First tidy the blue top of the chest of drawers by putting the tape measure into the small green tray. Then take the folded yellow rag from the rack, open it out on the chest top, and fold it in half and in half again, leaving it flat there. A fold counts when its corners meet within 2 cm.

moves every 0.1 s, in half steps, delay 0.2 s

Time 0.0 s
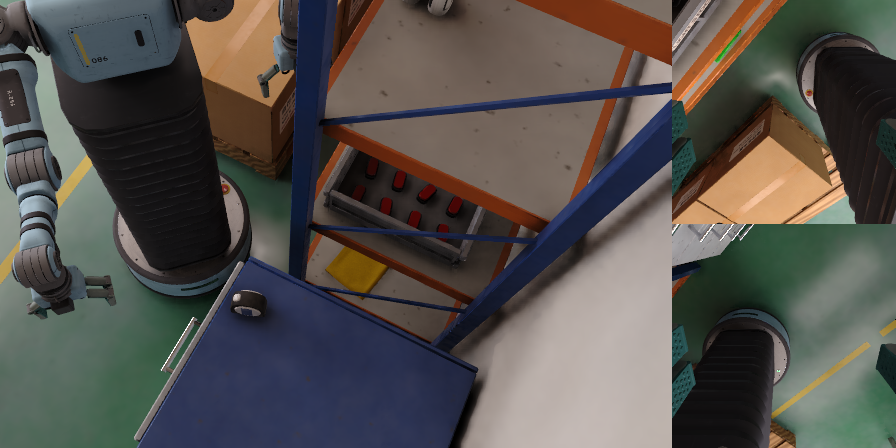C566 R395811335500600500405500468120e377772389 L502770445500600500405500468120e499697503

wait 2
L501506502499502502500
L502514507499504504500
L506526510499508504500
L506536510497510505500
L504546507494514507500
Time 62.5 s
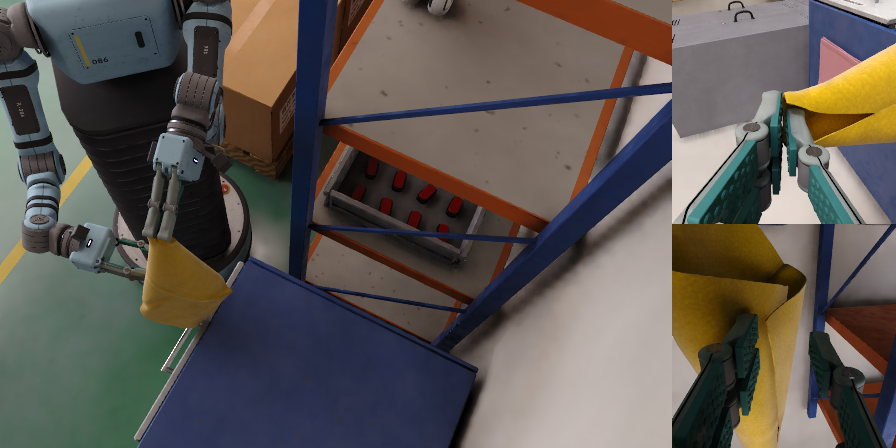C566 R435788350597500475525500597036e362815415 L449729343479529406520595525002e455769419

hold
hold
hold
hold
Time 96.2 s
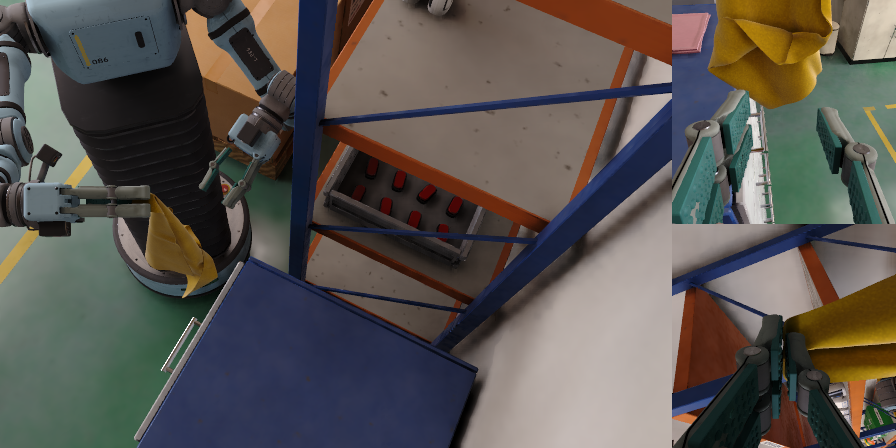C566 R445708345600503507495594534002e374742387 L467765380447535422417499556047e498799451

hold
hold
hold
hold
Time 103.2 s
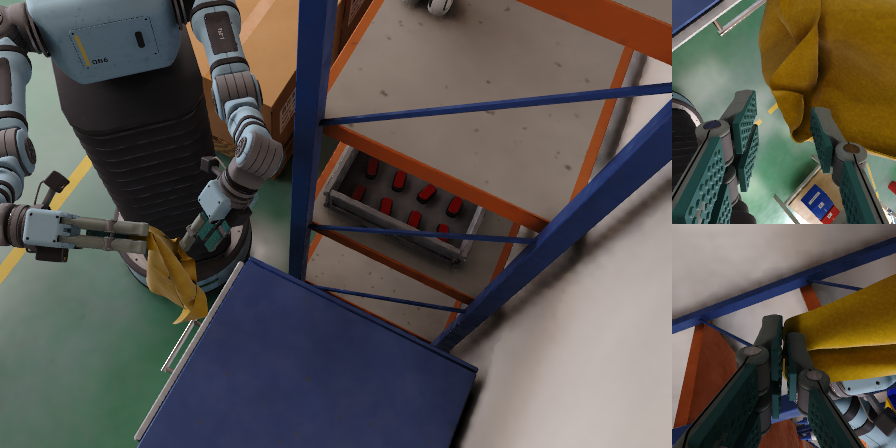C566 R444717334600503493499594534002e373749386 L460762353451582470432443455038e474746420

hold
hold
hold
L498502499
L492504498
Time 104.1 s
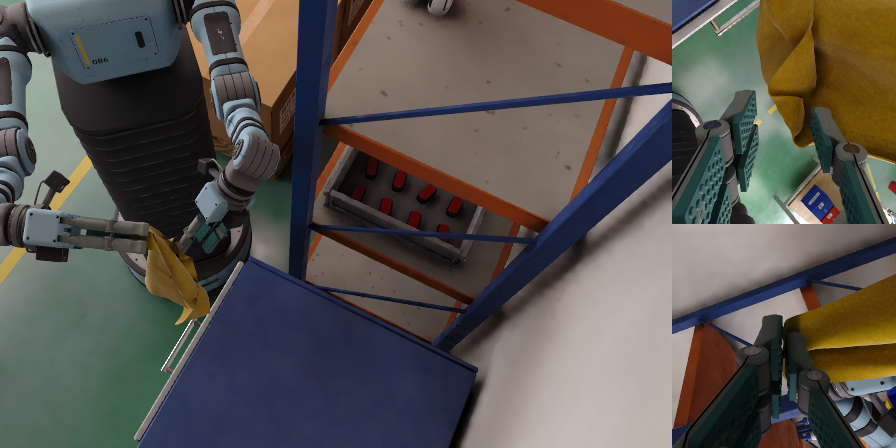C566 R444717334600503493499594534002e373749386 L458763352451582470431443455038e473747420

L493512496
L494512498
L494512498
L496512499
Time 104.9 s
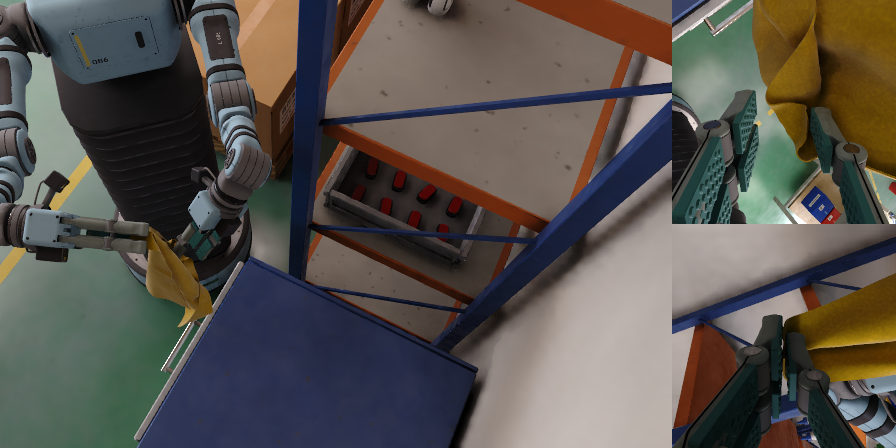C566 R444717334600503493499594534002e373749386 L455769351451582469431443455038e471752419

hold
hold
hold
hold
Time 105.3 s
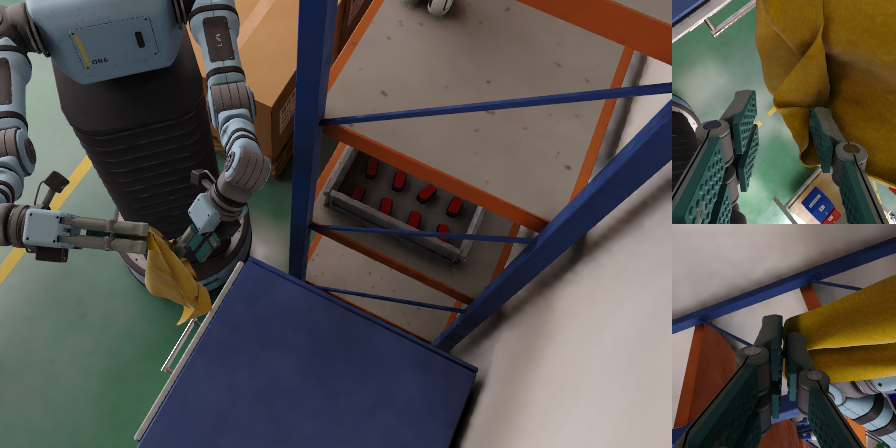C566 R444717334600503493499594534002e373749386 L455770351451582469431443455038e471753419

hold
hold
hold
hold
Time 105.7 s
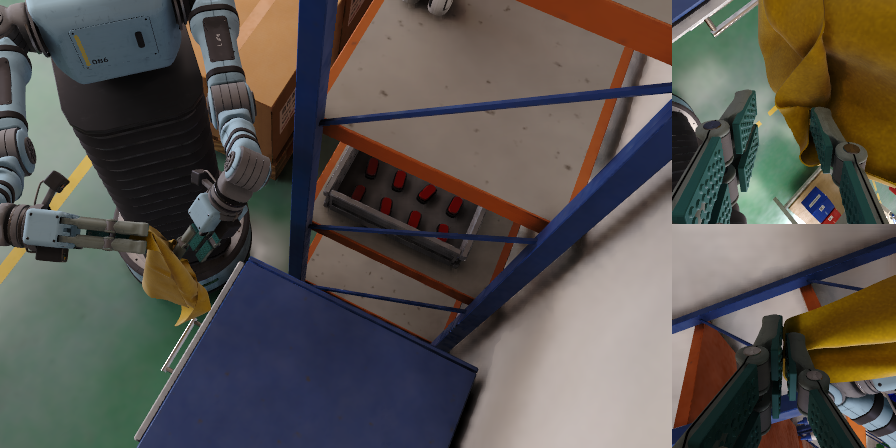C566 R444717334600503493499594534002e373749386 L455770351451582469431443455038e471753419

hold
hold
hold
hold
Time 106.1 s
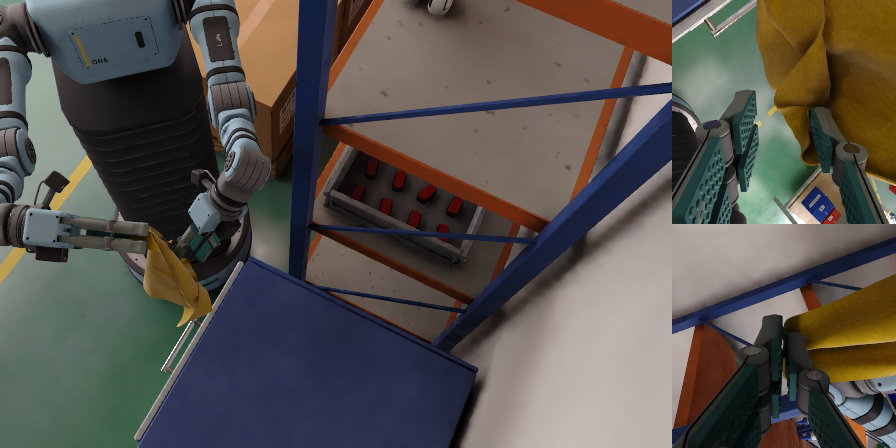C566 R444717334600503493499594534002e373749386 L455770351451582469431443455038e471753419

hold
hold
hold
hold
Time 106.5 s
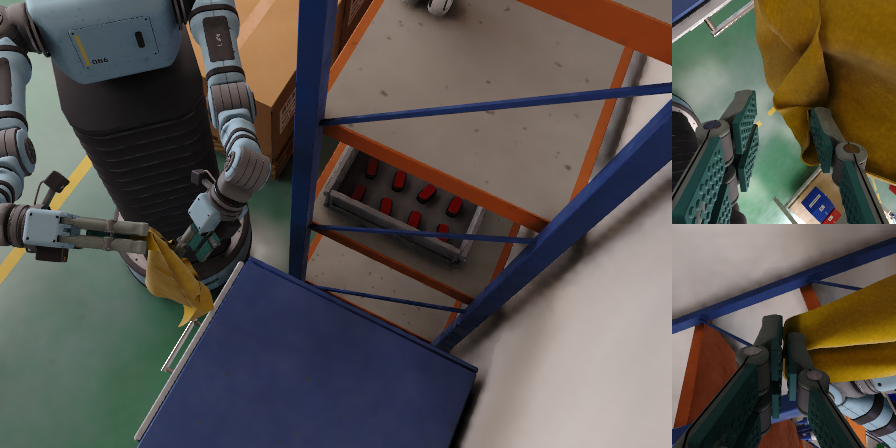C566 R444717334600503493499594534002e373749386 L455770351451582469431443455038e471753419

hold
hold
hold
hold
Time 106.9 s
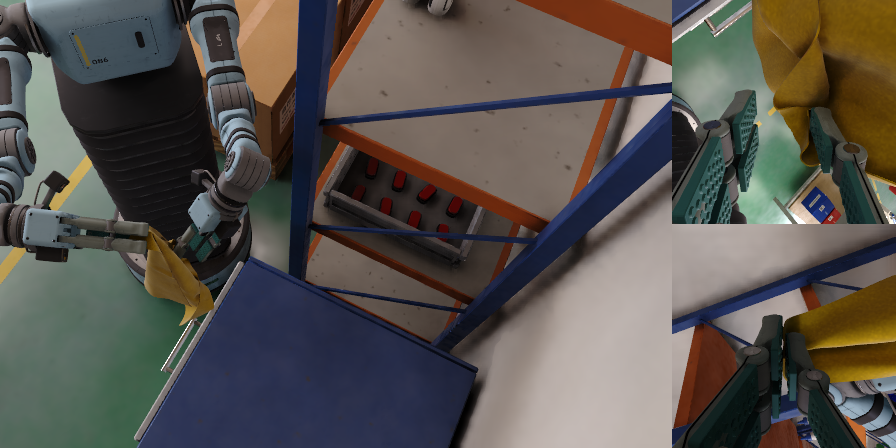C566 R444717334600503493499594534002e373749386 L455770351451582469431443455038e471753419

hold
hold
hold
hold
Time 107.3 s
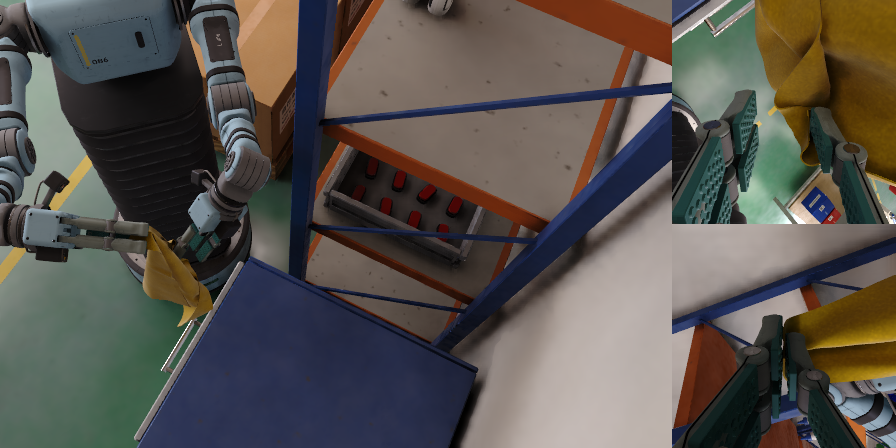C566 R444717334600503493499594534002e373749386 L455770351451582469431443455038e471753419

L500502500
L498504499
L498508499
L498512501
L498514501
L498514501
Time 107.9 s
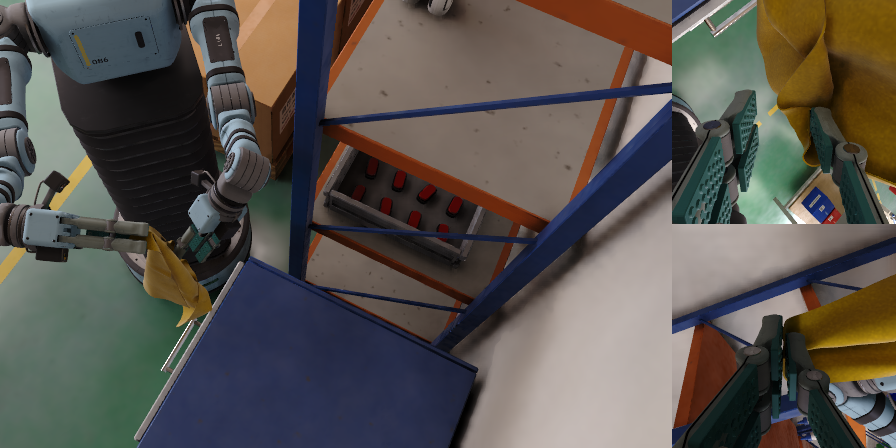C566 R444717334600503493499594534002e373749386 L455771351451582469431443455038e471754419

L498514501
L497512503
L497510503
L497506503
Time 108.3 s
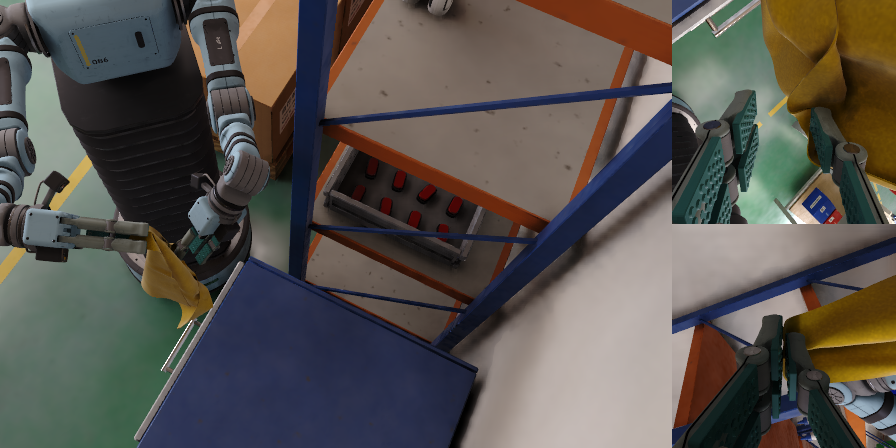C566 R444717334600503493499594534002e373749386 L454774351452582469431443455038e470758419

L498504501
hold
hold
hold
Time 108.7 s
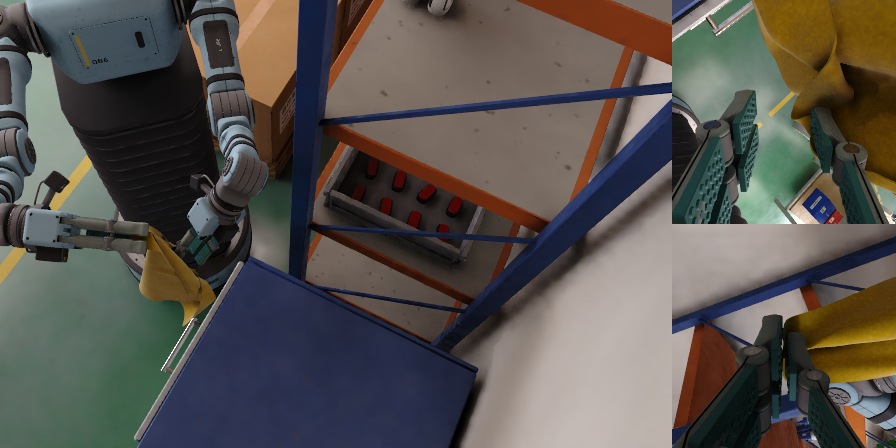C566 R444717334600503493499594534002e373749386 L454775351451582469431443455038e470759419

hold
hold
hold
hold
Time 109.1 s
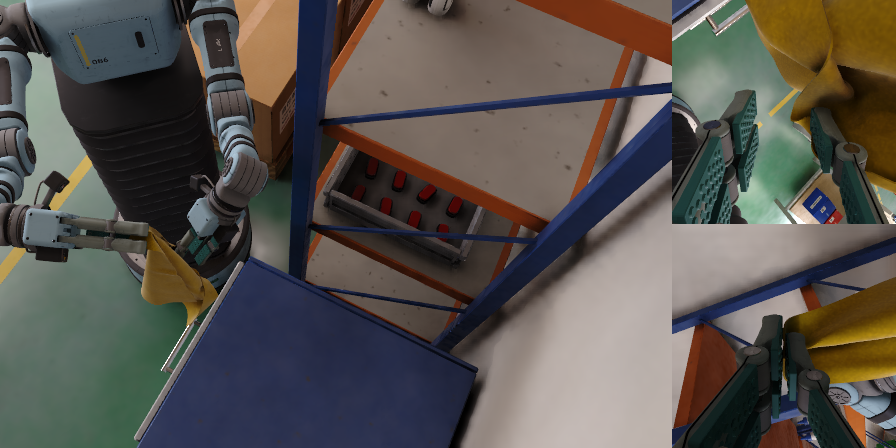C566 R444717334600503493499594534002e373749386 L454775351451582469431443455038e470759419

hold
hold
hold
hold
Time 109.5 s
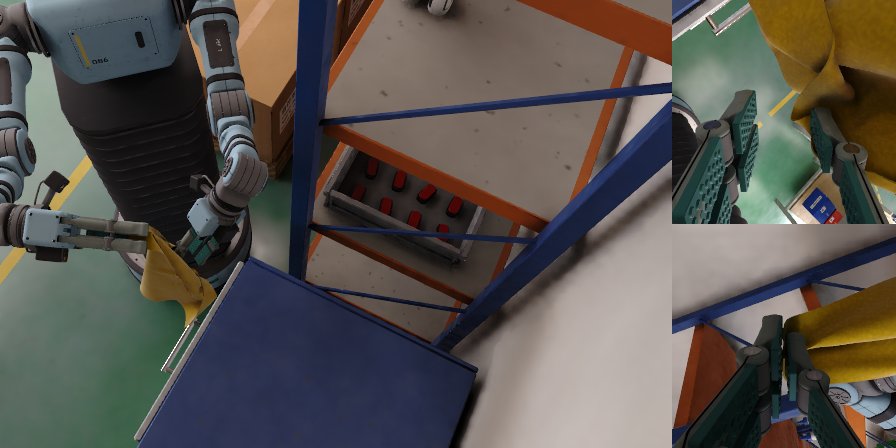C566 R444717334600503493499594534002e373749386 L454775351451582469431443455038e470759419

hold
hold
hold
hold
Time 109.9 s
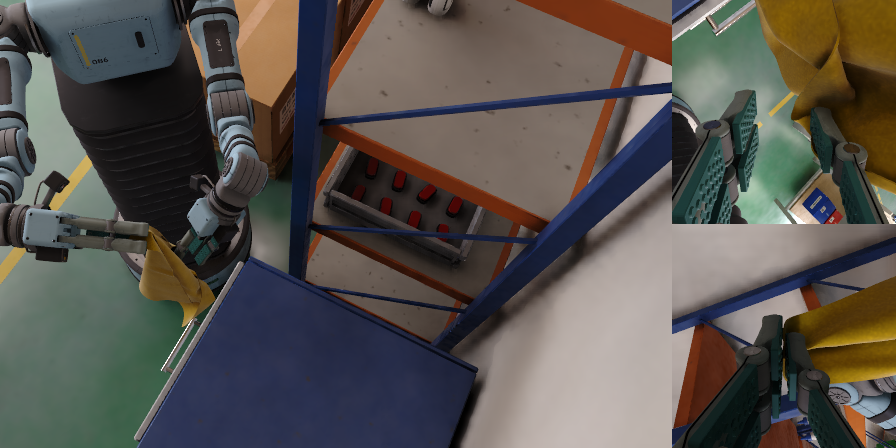C566 R444717334600503493499594534002e373749386 L454775351451582469431443455038e470759419

hold
hold
hold
L499502502
L500506500
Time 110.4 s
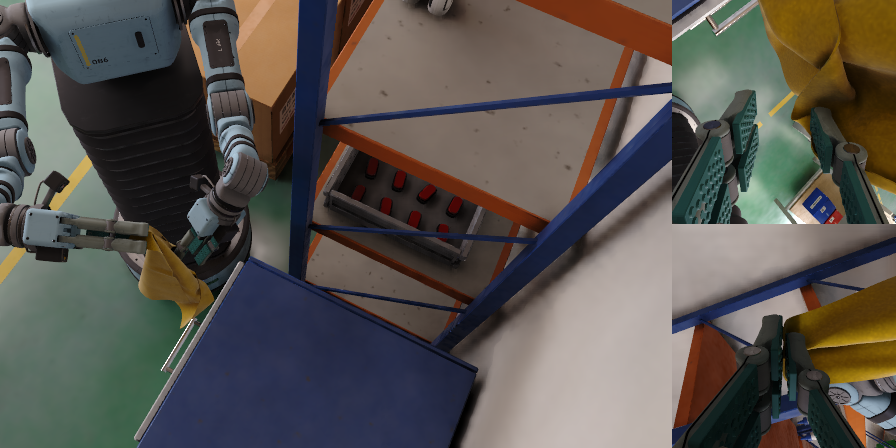C566 R444717334600503493499594534002e373749386 L454775351451582469431443455038e470759419

L500510500
L500512500
L500512500
L498512499
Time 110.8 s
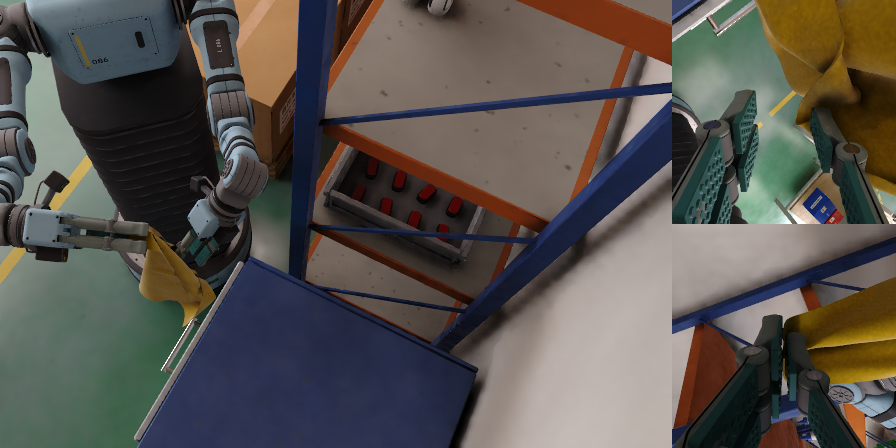C566 R444717334600503493499594534002e373749386 L454777351451582470431443455038e470760419

L498512499
L498512499
L500510500
L500508500
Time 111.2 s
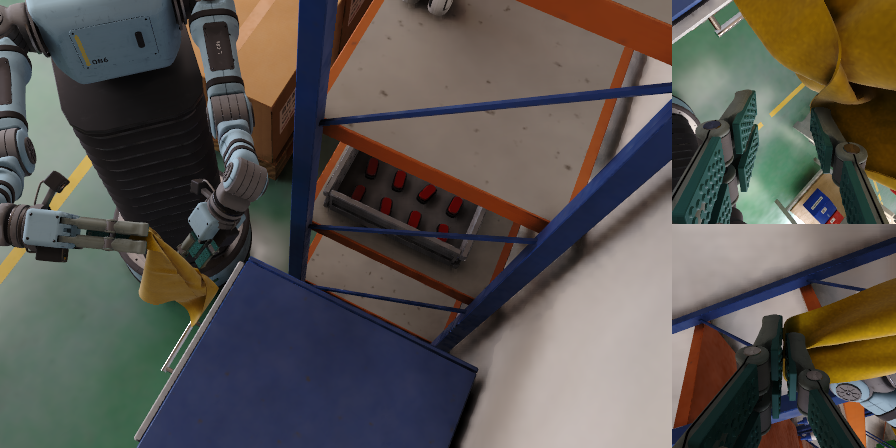C566 R444717334600503493499594534002e373749386 L453780351451582470431443455038e470762419

hold
hold
hold
hold
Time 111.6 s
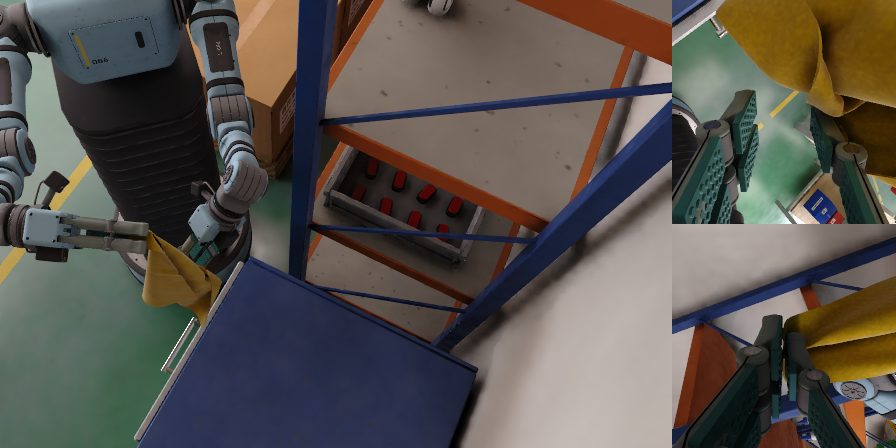C566 R444717334600503493499594534002e373749386 L453781351451582469432443455038e469763419

hold
hold
hold
hold
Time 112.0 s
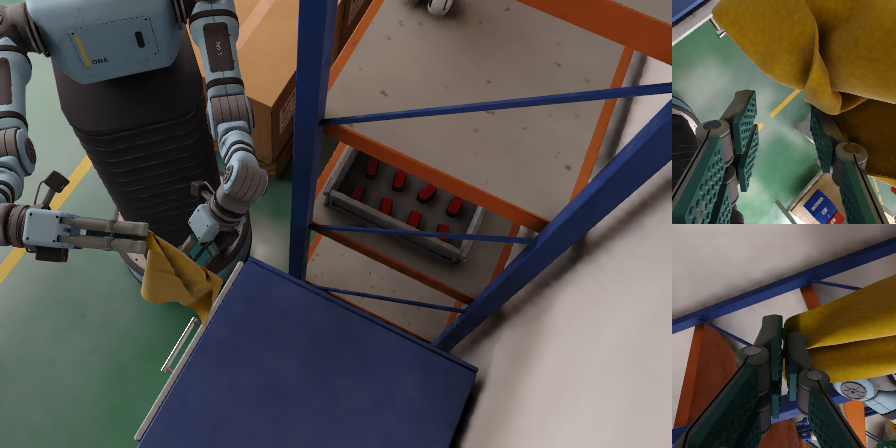C566 R444717334600503493499594534002e373749386 L453781351451582469431443455038e469763419

hold
hold
hold
hold
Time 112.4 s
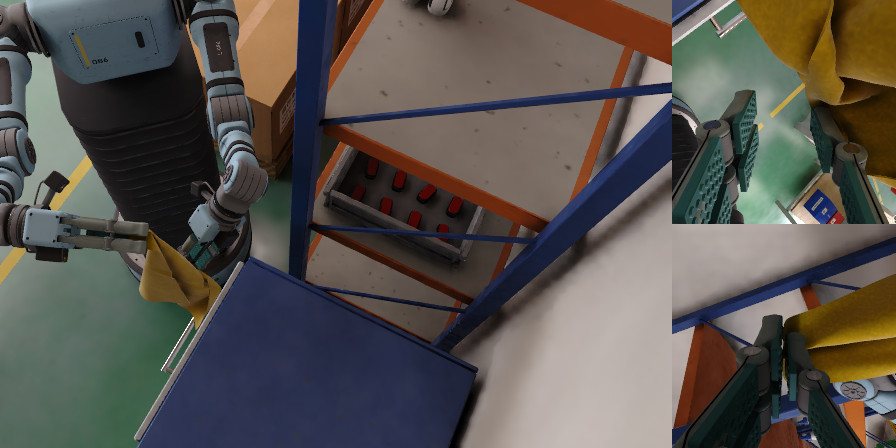C566 R444717334600503493499594534002e373749386 L453781351451582469431443455038e469763419

hold
hold
hold
hold
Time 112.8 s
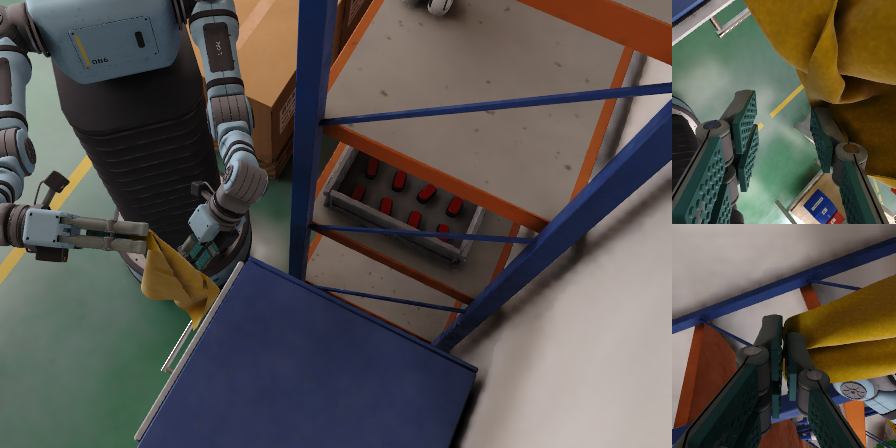C566 R444717334600503493499594534002e373749386 L453781351451582469431443455038e469763419

hold
hold
hold
hold
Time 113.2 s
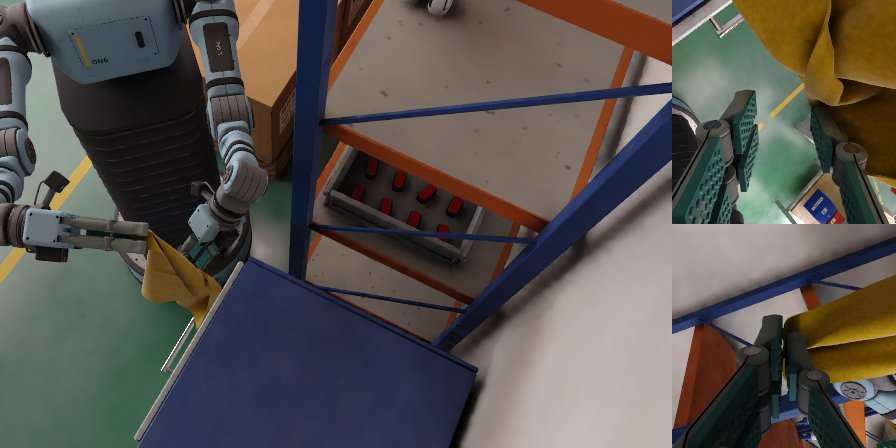C566 R444717334600503493499594534002e373749386 L453781351451582469431443455038e469763419

hold
hold
hold
hold
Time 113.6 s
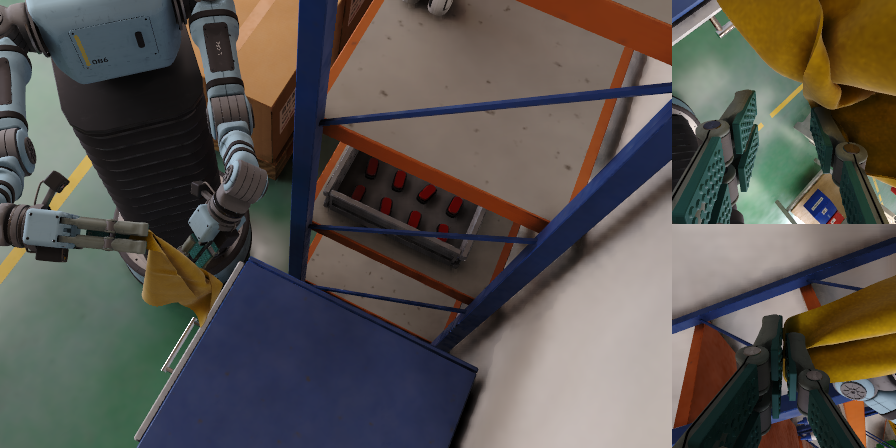C566 R444717334600503493499594534002e373749386 L453781351451582469431443455038e469763419

hold
L500506500
L500512500
L499518502
L501522502
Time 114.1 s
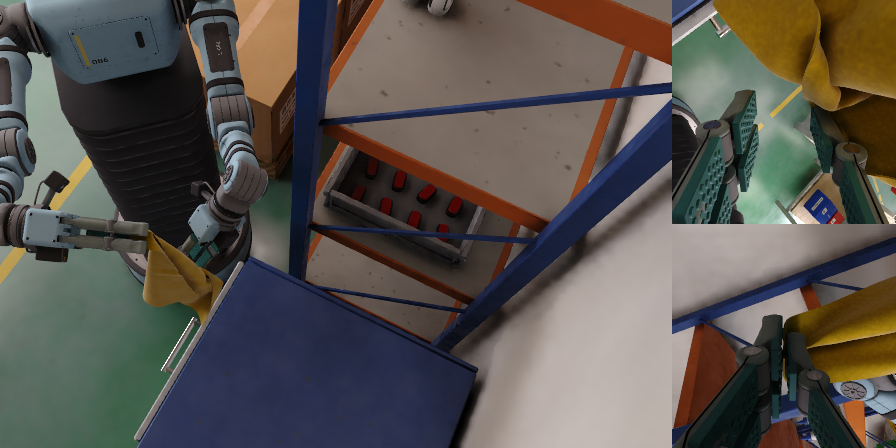C566 R444717334600503493499594534002e373749386 L453782351451582470431443455038e469764419

L501522502
L502516501
L503508503
L507504506
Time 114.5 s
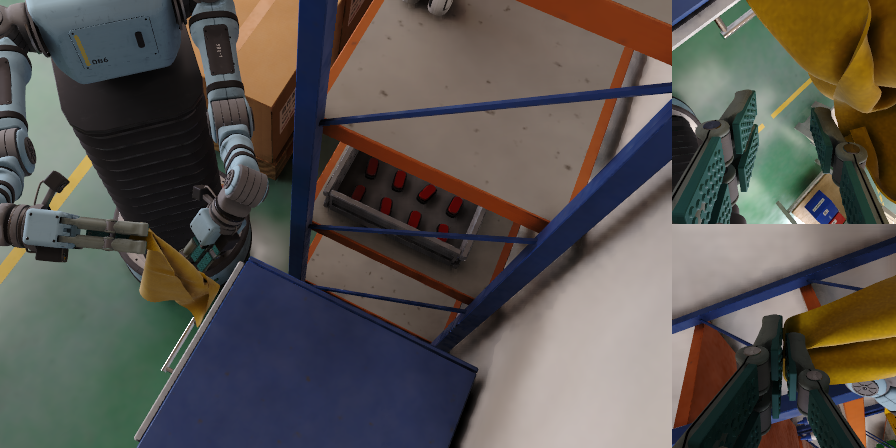C566 R444717334600503493499594534002e373749386 L454786351451582469431443455038e469768420

L514502510
L521500514
L526498517
L526498517501500502500
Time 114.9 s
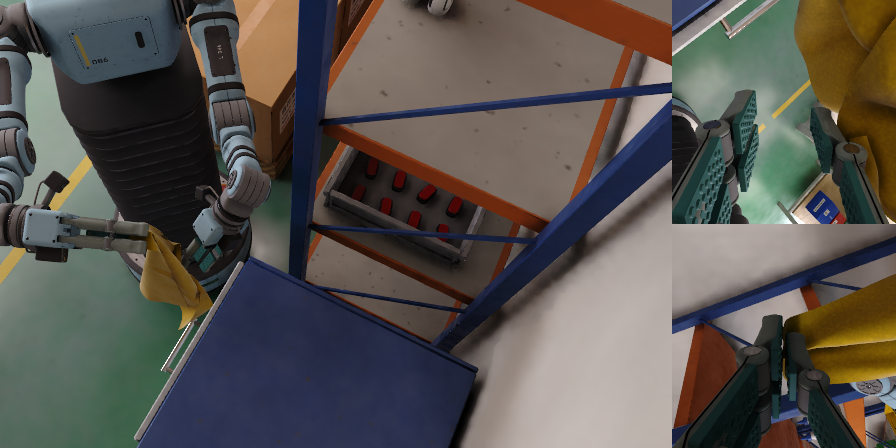C566 R444717334600503493499594534002e373749386 L456787352452582469431443455038e471770421

L525494515503502505500
L520490510505506505500
L517480507509508506500
L515470506511508505500
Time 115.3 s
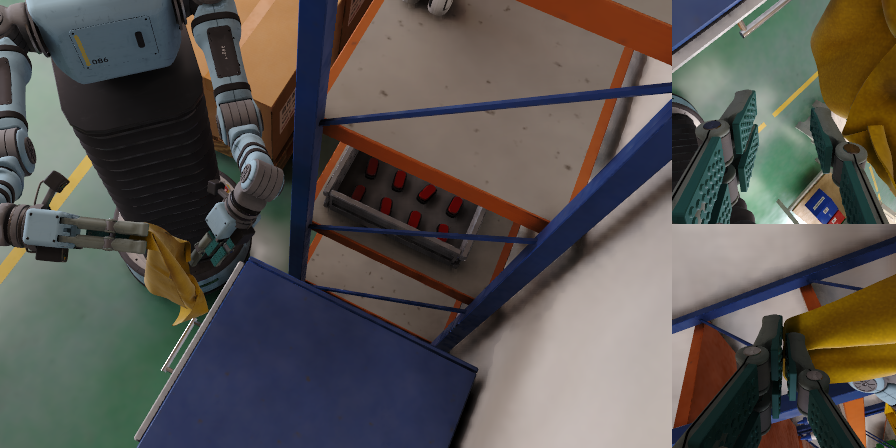C566 R444717334600503493499594534002e373749386 L461786355450581470432442455038e475769422

L512458509510506503500
L512452509508506500500
L509456506
L505468505
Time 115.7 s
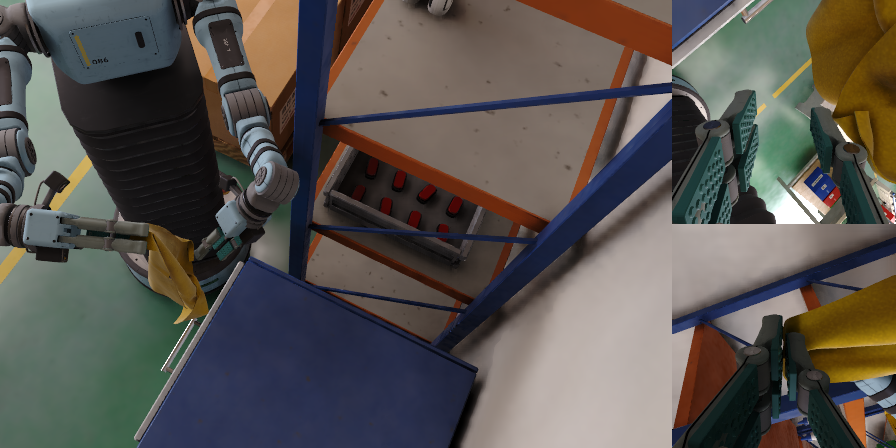C566 R444717334600503493499594534002e373749386 L464779357445581479432442455038e478754421

L501482502501500498500
hold
hold
L500500500
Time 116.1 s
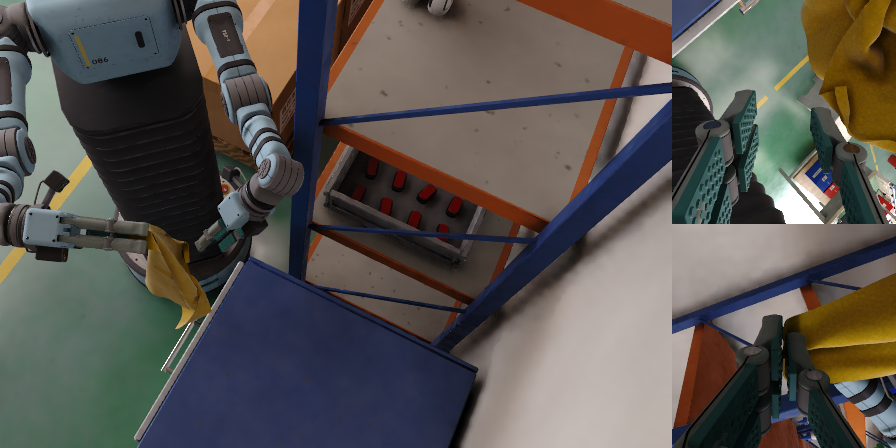C566 R444717334600503493499594534002e373749386 L465774358445582481431444455038e478748421

hold
hold
hold
hold
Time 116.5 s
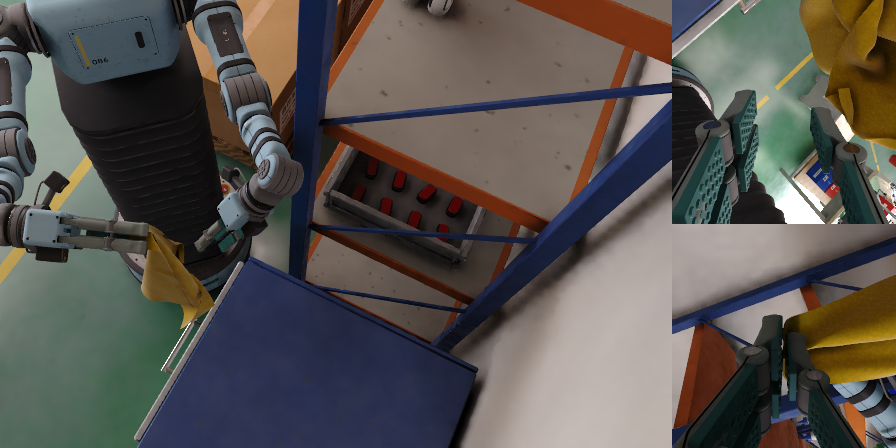C566 R444717334600503493499594534002e373749386 L465774357446582481431444455038e478749421

hold
hold
hold
hold
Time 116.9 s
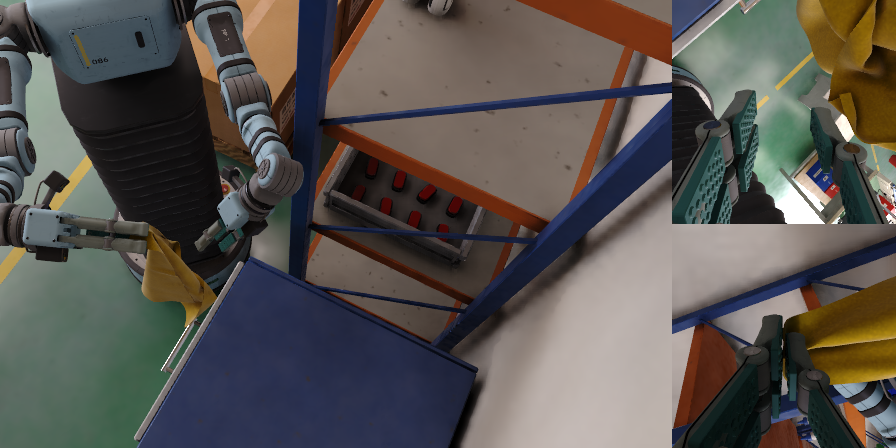C566 R444717334600503493499594534002e373749386 L465774357446582481431444455038e478749421

hold
hold
hold
hold
hold
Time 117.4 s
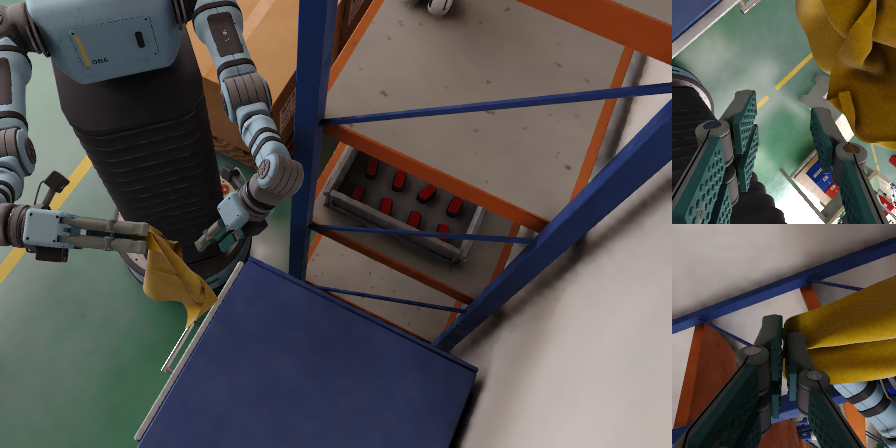C566 R444717334600503493499594534002e373749386 L465774357446582481431444455038e478749421

hold
hold
hold
hold
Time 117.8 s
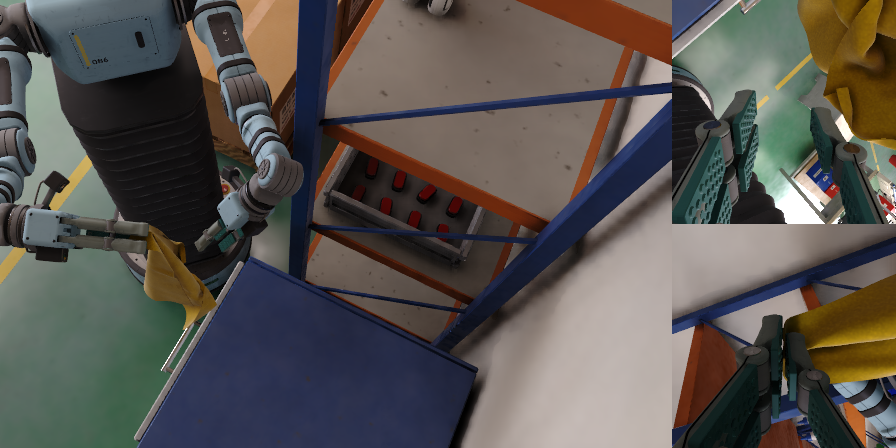C566 R444717334600503493499594534002e373749386 L465774357446582481431444455038e478749421

hold
hold
hold
hold
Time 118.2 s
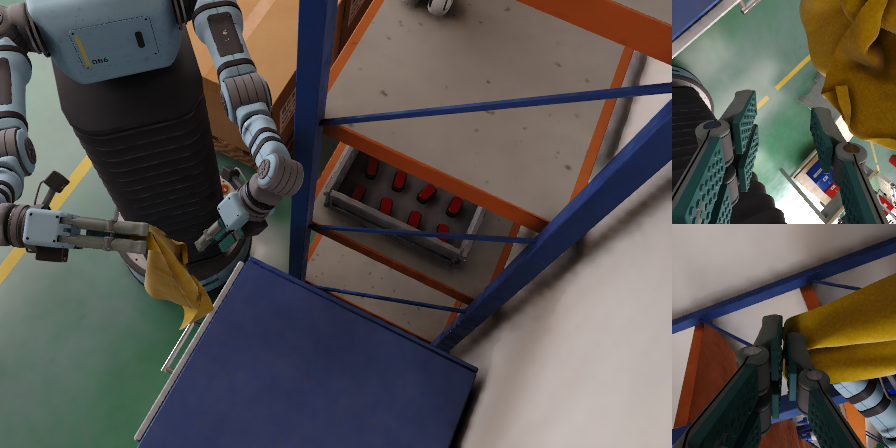C566 R444717334600503493499594534002e373749386 L465774357446582481431444455038e478749421

hold
hold
hold
hold
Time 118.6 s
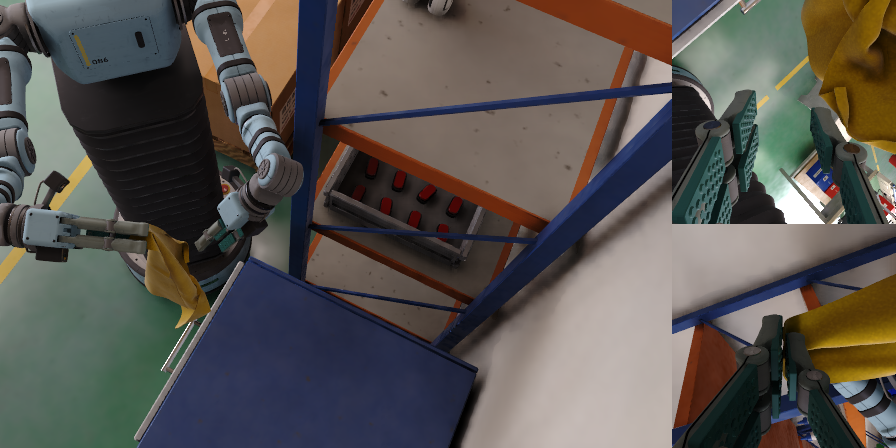C566 R444717334600503493499594534002e373749386 L465774357446582481431444455038e478749421

hold
hold
hold
L498494499501500498500
L497490497499498496500
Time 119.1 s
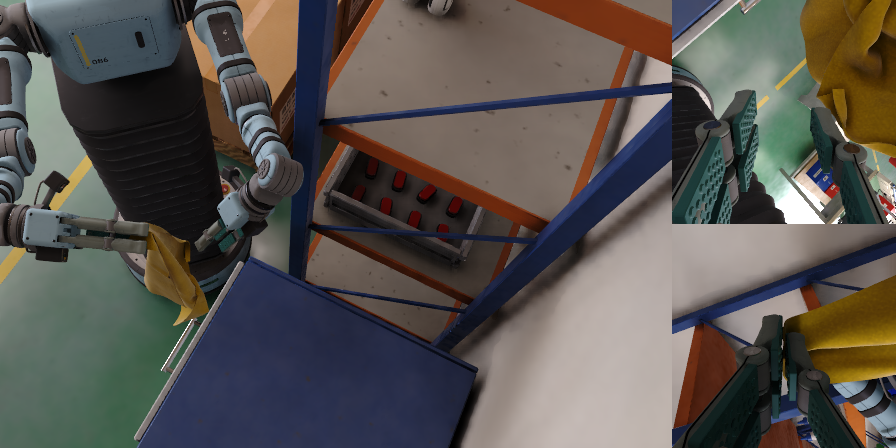C566 R444717334600503493499594534002e373749386 L465774357446582481431444455038e478749421

L493482496497498495500
L491480494497496497500
L491478494496496501500
L493480494494496500500
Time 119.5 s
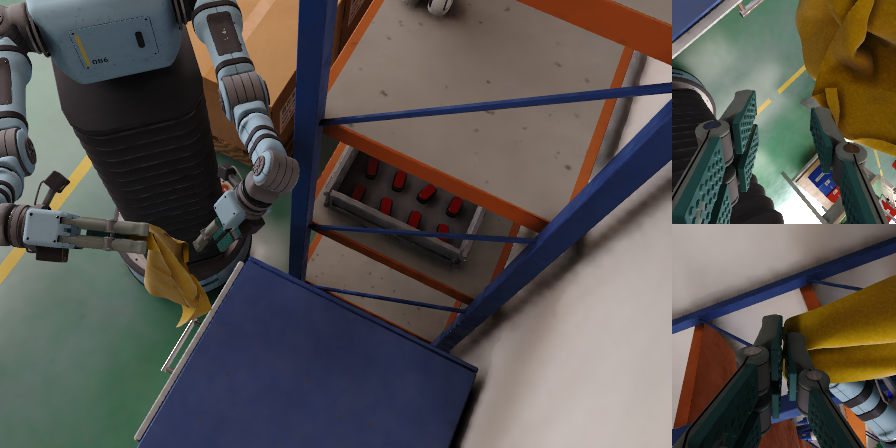C566 R444717334600503493499594534002e373749386 L464771356448583479430445454038e477747421

L491480494494496500500
L491484494494496500500
L489486493494498498500
L488488492496498499500
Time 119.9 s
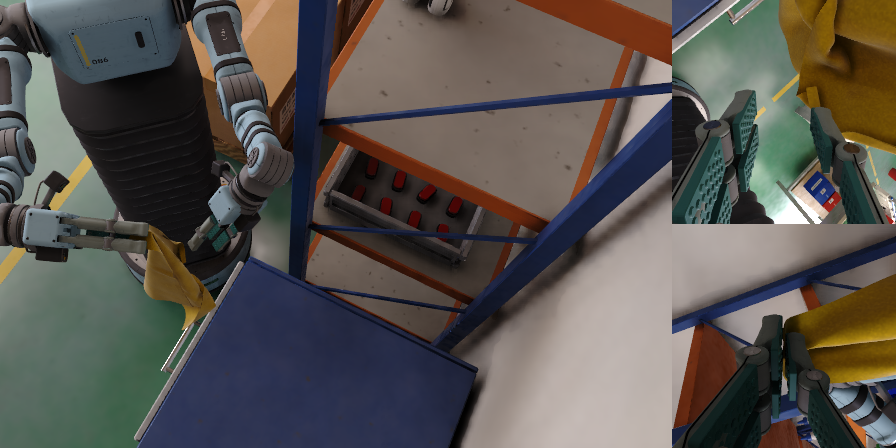C566 R444717334600503493499594534002e373749386 L462767355449582474432443455038e476748421

L486486492496496499500
L488488492494496498500
L491492495
L493496496498498499500
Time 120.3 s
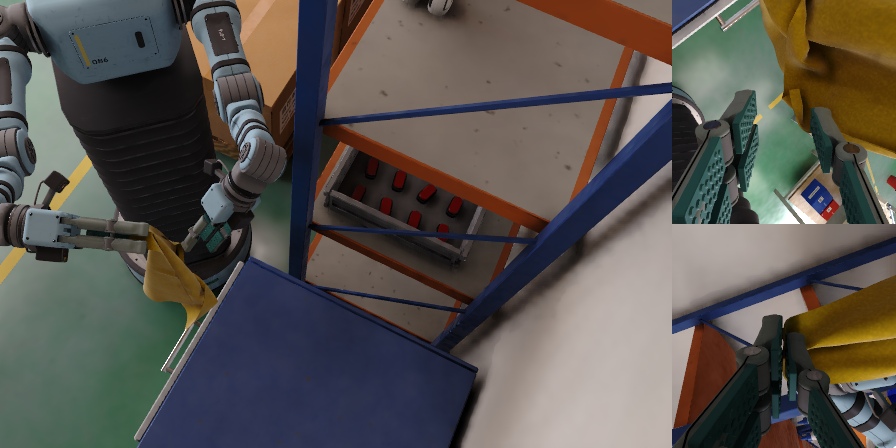C566 R444717334600503493499594534002e373749386 L460764353451582470432442455038e474748420

hold
hold
hold
hold
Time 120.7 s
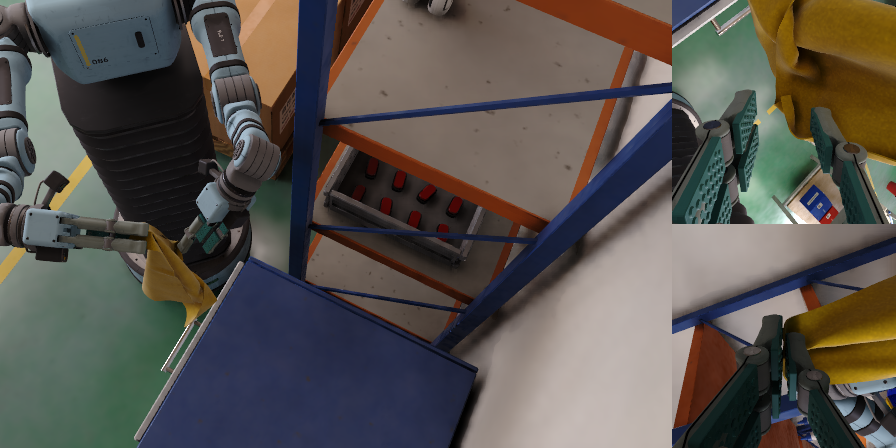C566 R444717334600503493499594534002e373749386 L459764353451582469432442455038e473748420

hold
hold
hold
hold
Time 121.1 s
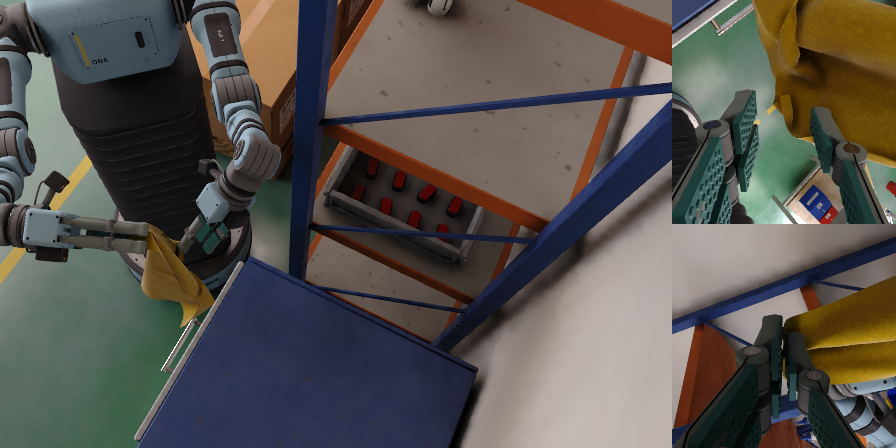C566 R444717334600503493499594534002e373749386 L459764353451582469432442455038e473748420

hold
hold
hold
hold
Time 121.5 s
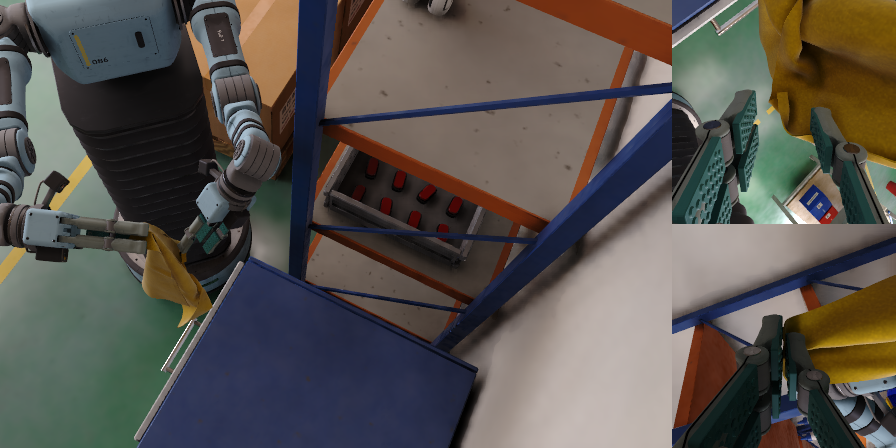C566 R444717334600503493499594534002e373749386 L459764353451582469432442455038e473748420

hold
hold
hold
hold
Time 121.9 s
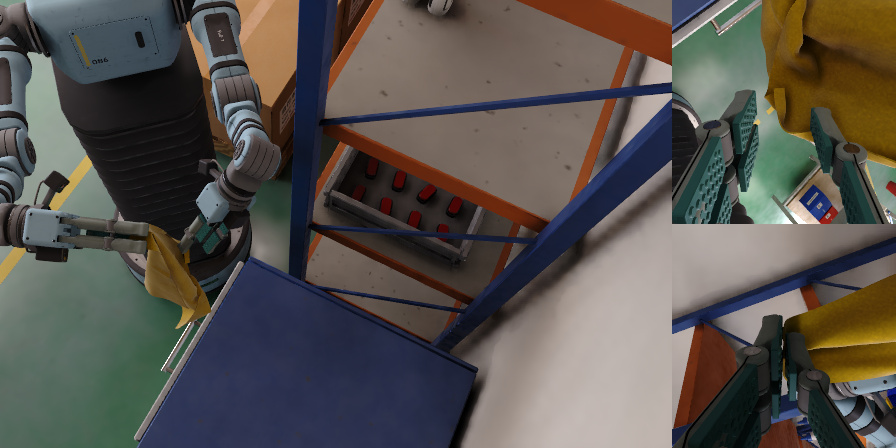C566 R444717334600503493499594534002e373749386 L459764353451582469432442455038e473748420

hold
hold
L502500499500500500496
L503502497500500500491
L505504495
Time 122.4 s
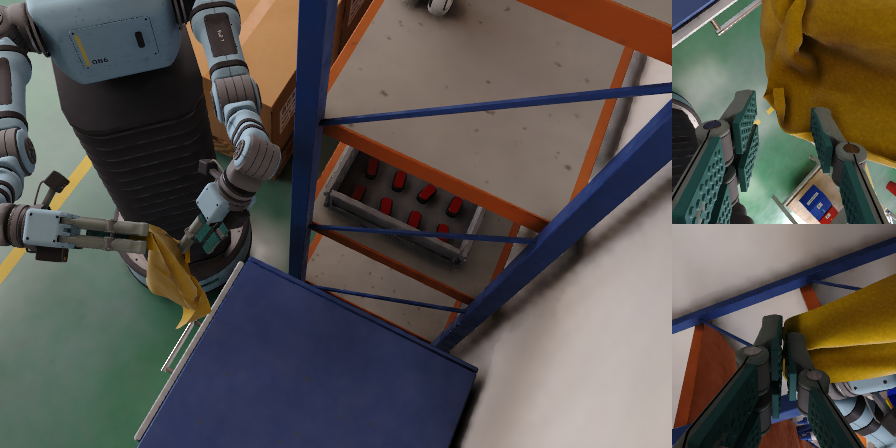C566 R444717334600503493499594534002e373749386 L459764353451582469432442455038e473748420

L506506493499500498496
L505508491
L500508492500500500500
L498512493
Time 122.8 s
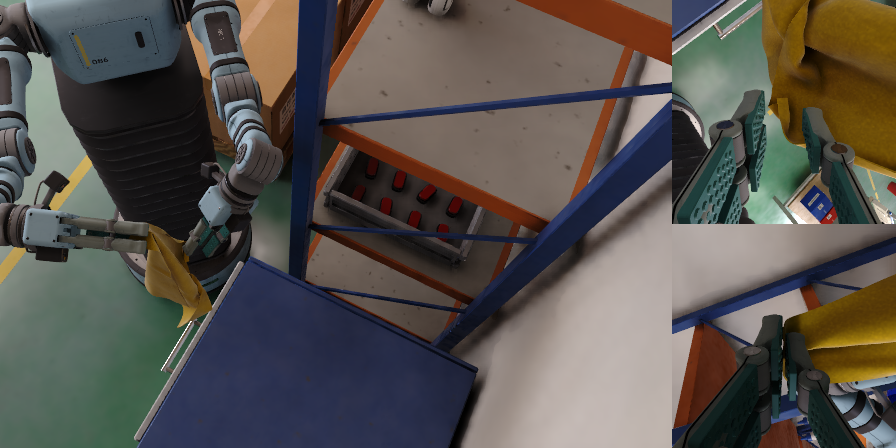C566 R444717334600503493499594534002e373749386 L460765351452582469432443455026e474747420

L496512493
L493512494
L495508497
L497504497
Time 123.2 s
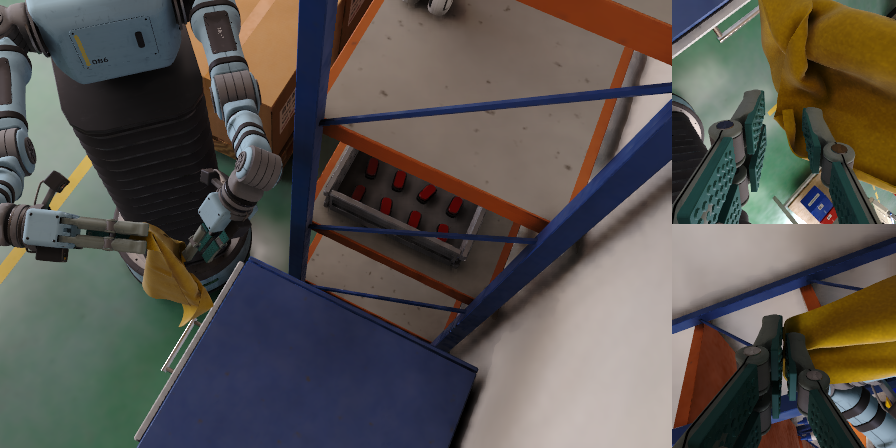C566 R444717334600503493499594534002e373749386 L459768350451582470432442455026e473746420

hold
hold
hold
hold
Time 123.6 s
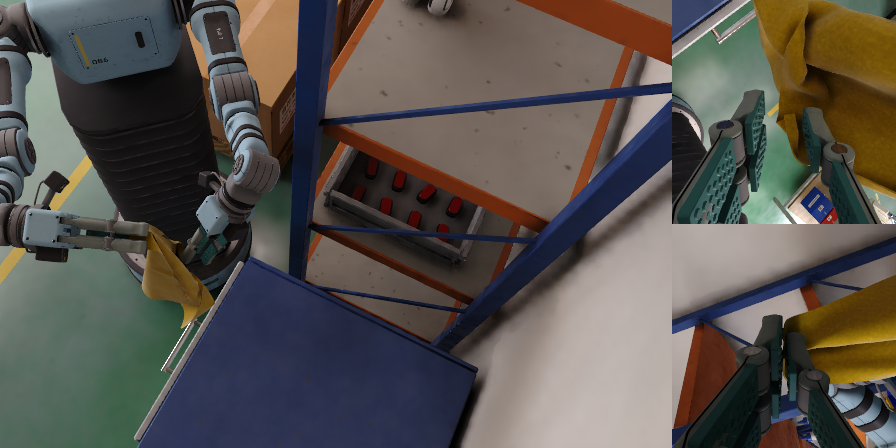C566 R444717334600503493499594534002e373749386 L458768349451582469432442455026e473746420

hold
L497502503
hold
L495504505
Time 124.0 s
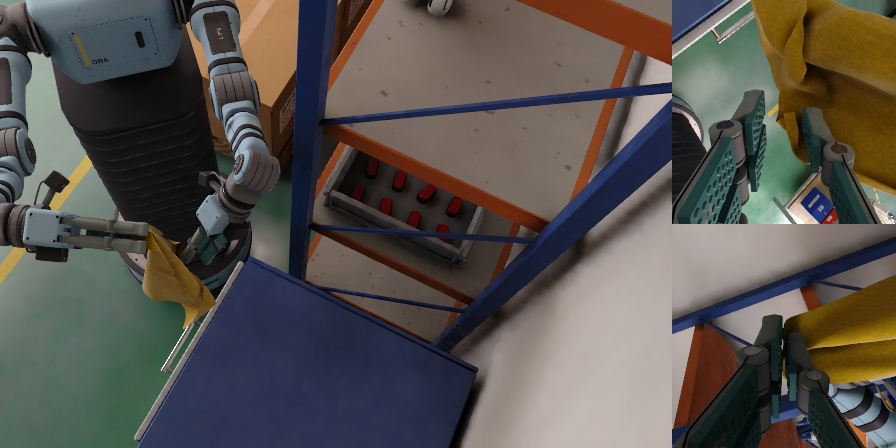C566 R444717334600503493499594534002e373749386 L458768349451582469432442455026e473747420

L495504505
L493504504
L493504504
hold
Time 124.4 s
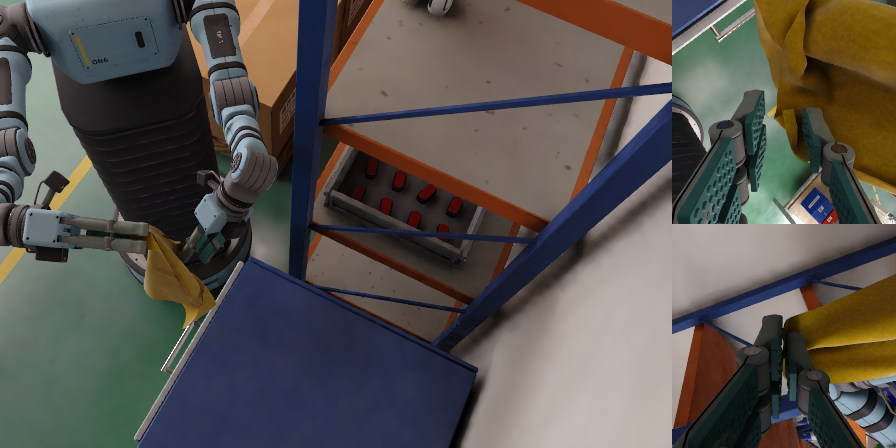C566 R444717334600503493499594534002e373749386 L457769350451582469432442455026e472750419

hold
hold
hold
hold
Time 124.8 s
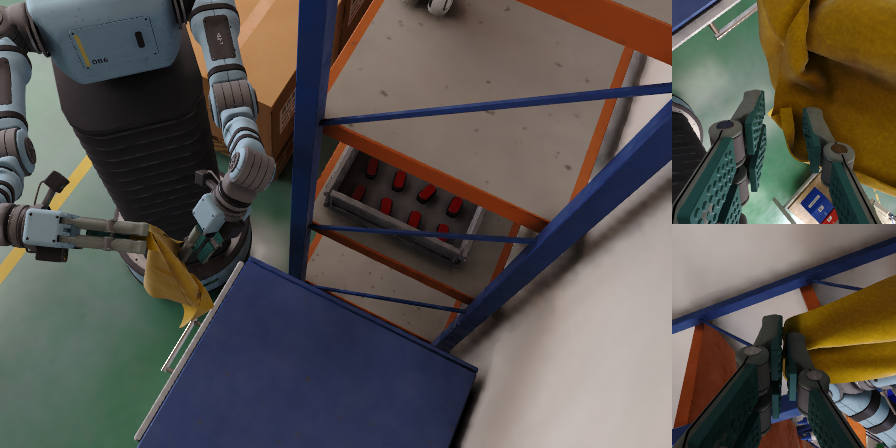C566 R444717334600503493499594534002e373749386 L457769350451582469432442455026e472751419

hold
hold
hold
hold
